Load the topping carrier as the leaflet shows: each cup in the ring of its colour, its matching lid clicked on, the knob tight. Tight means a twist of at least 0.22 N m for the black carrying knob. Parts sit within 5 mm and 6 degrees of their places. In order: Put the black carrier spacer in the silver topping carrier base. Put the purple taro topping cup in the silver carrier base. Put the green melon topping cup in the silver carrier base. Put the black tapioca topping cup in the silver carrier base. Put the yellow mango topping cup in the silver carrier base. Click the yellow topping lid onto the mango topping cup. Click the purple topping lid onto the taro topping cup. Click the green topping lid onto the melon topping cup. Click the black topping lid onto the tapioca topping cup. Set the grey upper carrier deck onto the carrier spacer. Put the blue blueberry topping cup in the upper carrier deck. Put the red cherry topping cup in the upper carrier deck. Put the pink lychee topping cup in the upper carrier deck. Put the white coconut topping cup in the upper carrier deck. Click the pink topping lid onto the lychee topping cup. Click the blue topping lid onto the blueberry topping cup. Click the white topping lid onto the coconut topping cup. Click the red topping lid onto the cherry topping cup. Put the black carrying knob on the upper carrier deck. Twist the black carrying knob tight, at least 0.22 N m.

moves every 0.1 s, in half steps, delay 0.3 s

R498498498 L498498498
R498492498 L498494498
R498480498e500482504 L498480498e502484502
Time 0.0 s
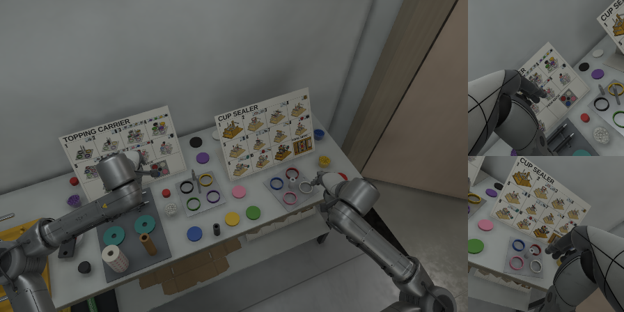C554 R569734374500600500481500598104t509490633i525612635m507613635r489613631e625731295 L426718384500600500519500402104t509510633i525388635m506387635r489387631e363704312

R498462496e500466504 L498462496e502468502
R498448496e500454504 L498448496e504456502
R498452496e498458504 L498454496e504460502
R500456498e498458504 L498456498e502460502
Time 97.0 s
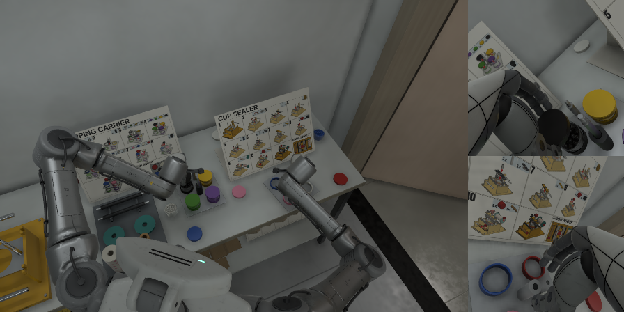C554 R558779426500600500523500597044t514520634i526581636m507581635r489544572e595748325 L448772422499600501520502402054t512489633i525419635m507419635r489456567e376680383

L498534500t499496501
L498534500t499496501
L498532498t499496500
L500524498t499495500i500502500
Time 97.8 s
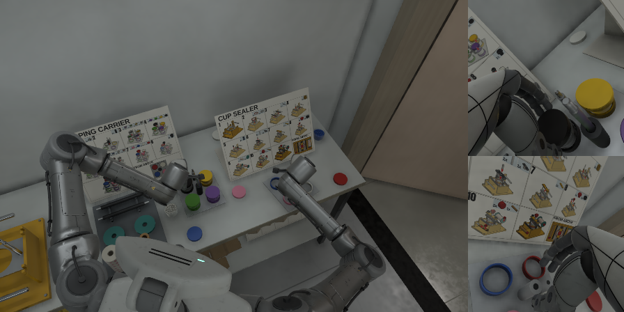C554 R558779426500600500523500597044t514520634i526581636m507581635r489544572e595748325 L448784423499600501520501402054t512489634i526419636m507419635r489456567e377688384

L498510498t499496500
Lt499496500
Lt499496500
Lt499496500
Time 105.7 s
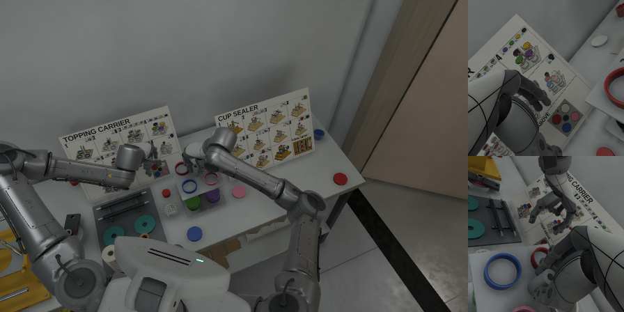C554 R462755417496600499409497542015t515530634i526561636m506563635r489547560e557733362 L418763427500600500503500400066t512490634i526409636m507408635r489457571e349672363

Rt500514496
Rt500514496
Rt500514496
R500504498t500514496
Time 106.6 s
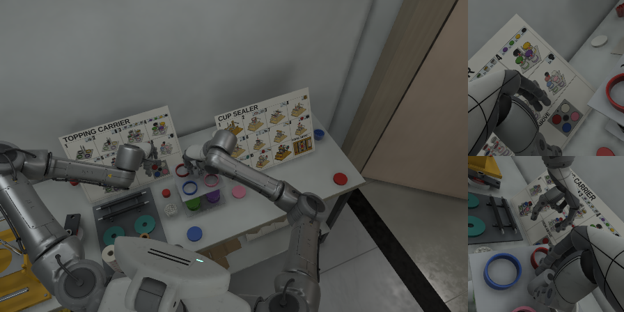C554 R462759417496600499409497542015t515530634i526561636m506563635r489547560e557735361 L418763427500600500503500400066t512490634i526409636m507408635r489457571e349672363

R502540496t499514496
R502528496t499514497i498490496
R502514496t499513497
R502508496t499513497
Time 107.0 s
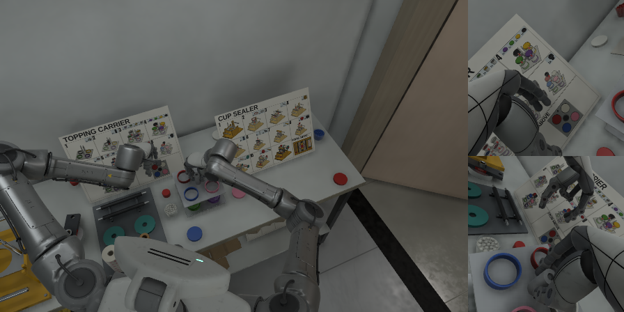C554 R462770417496600499409497542015t515530634i526561636m506563635r489547560e557741358 L418763427500600500503500400066t512490634i526409636m507408635r489457571e349672363

Rt499514496
Rt499514496
Rt499513496
Rt499513497
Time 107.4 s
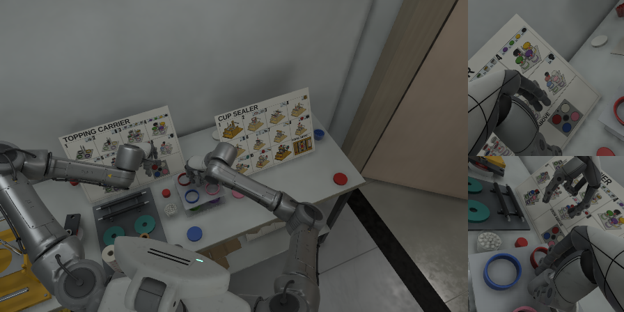C554 R462774417496600499409496542015t515530634i527560636m506563635r489547560e556743357 L418763427500600500503500400066t512490634i526409636m507408635r489457571e349671363

Rt499511497i497492497m500495498
Rt500505499i499497499m500498499
R502498496t500499500i501500500m500501500
Ri501500500
R500496498t500499500i500501500
Rt500499500m500501500
R500494496t500498500i499502500m500502500
R502492496t499494500i500507500m500508500r500499502
R502488498t499492500i499513500m500511500r500498506
R502476498t499494500i499513500r500497507
R502464498t500498500i499508499r500498507
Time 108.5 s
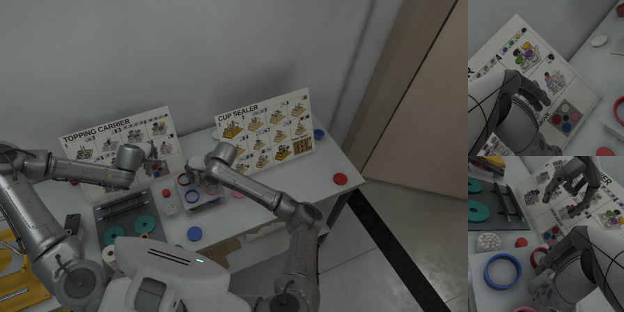C554 R462773417496600499409497542020t515528634i527563636m506565636r489547560e556743357 L418763427500600500503500400066t512490634i526409636m507408635r489457571e349672363

R500448498t500501500m501502500r500499505 L508490497
R500436498t500503500r500500504 L517482494500502500500
R514440500r500500502 L535472494500510500500
R534454504500502500500t500501500i500502500m500502500 L553466492500520500500
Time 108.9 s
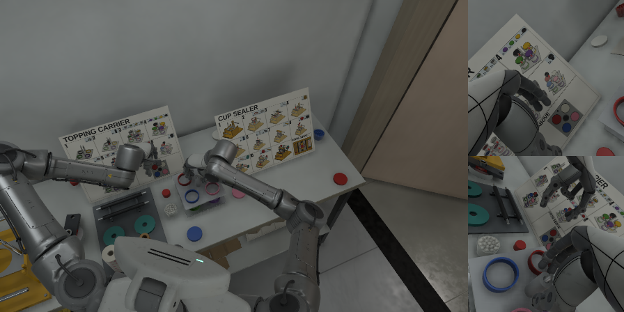C554 R462769417496600499409497542039t514521634i526576636m506576636r489544567e557741358 L418763427500600500503500400066t512490634i526409636m507408635r489457571e349672363

R561478509500508500500t499496500i500505501m500505500 L570464490500528502500e532478520
R585496511500512500500t499492500i500508501m500508500 L582464487500534500500e538474522
R599510515498518498500t498490500i500510500m500510500 L588470484500536500500
R601520515498520498500t498489500i500510500m500510500 L588478484500536500500
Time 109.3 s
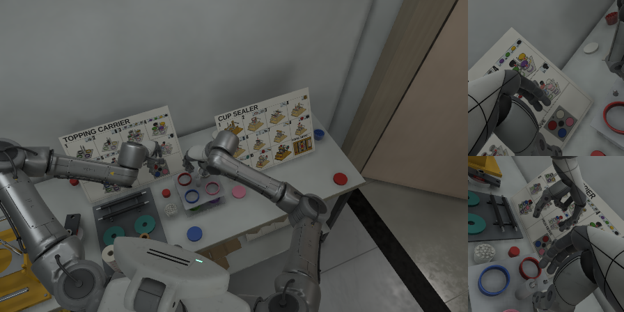C554 R465758417496600499410497542037t514524634i526577635m507577636r489544571e559735360 L424758426500600500496500400066t512490634i526409636m507408635r489457571e351669364

R603524515500522498500t499493500 L578488484500534500500
R607526516500522498500i500504500 L564498487500528498500
R609528518500522496500 L545502489500520498500
R606530520500522496500 L529504493500512500500
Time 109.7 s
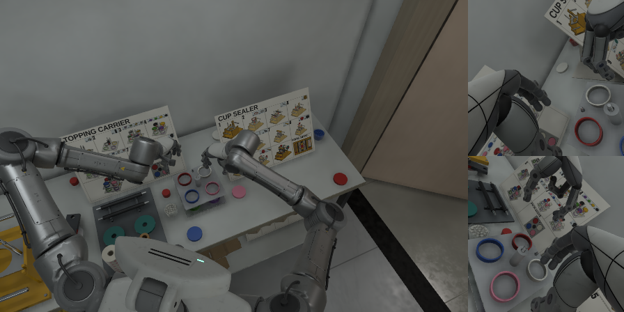C554 R484759421496600499415497553057t513514634i526588636m507588636r489544571e571736354 L442753424499600500470500404066t512490634i526409636m507408635r489457571e359665369

R603532517500522496500 L515502496
R601534515500522498500 L504500496500502498500
R591530512500520498500
R578522509500516496500
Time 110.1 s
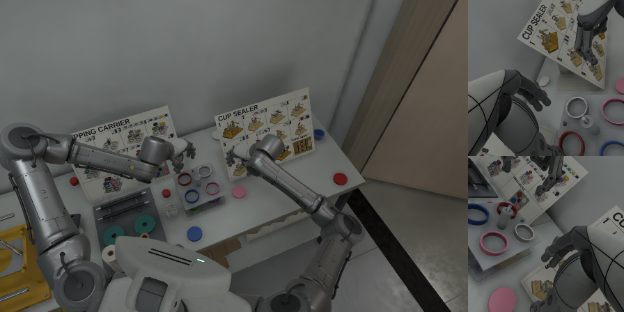C554 R507765425498600500425499566065t512510634i526592636m507591636r489544571e583738345 L452753422499600500456500410066t512490634i526409636m507408635r489457571e364665373

R556514506500512496500
R534508504500508498500
R516502502
hold
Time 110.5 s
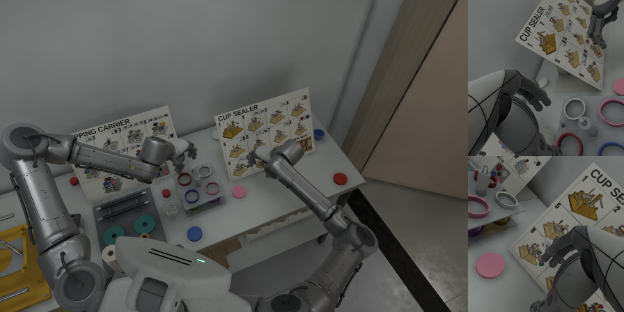C554 R526772428499600500435500576065t512510634i526592636m507591636r489544571e591739338 L453753422500600500455500411066t512490634i526409636m507408635r489457571e364666373

hold
hold
hold
hold
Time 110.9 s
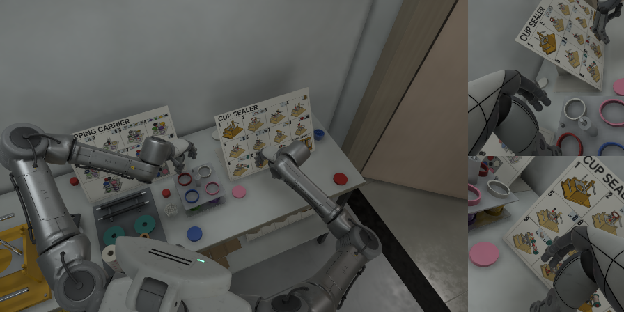C554 R531773429500600500438500578065t512510634i526592636m507591636r489544571e592740336 L453753422500600500455500411066t512490634i526409636m507408635r489457571e364666373

R498498498
R496498498
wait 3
B501498499
B506492497
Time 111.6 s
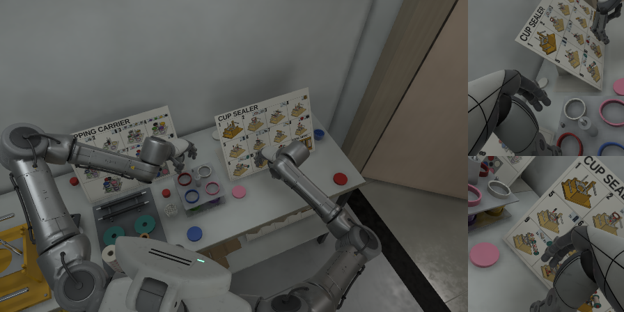C554 R530773429500600500438500578065t512510634i526592636m507591636r489544571e592740336 L453753422500600500455500411066t512490634i526409636m507408635r489457571e364666373

B513481494
B521469490
B527460486
L510498499500500502500 B531453483
Le508494501 B534448481
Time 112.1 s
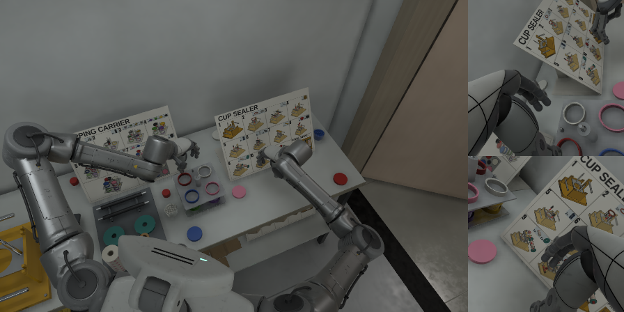C554 R535773430501600500438501579065t512510634i526592636m507591636r489544571e596740337 L457753424500600501454501411066t512490634i526409636m507408635r489457571e369666376

R498494496 B535447481
B534450482
B531454484
B526461486
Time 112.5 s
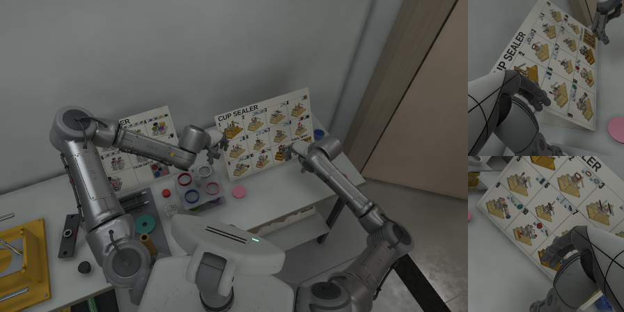C554 R564773436500600500442500582065t512510634i526592636m507591636r489544571e621740340 L487753434500600500450500413066t512490634i526409636m507408635r489457571e396665389

B520471490
B512482493
B506491497
B507492497
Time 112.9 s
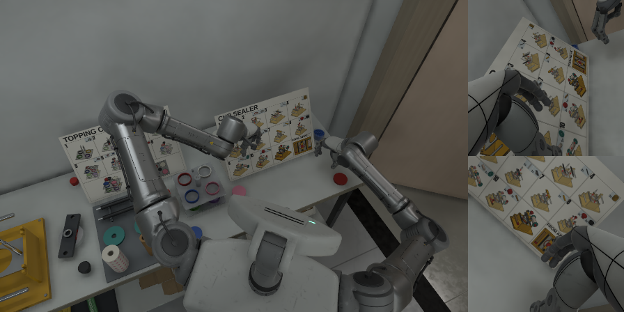C554 R594774441500600500446500584065t512510634i526592636m507591636r489544571e645740343 L517753442499600500446500416066t512490634i526409636m507408635r489457571e423665402

B514484494
L506502503 B523474490
B532464487
B538457484
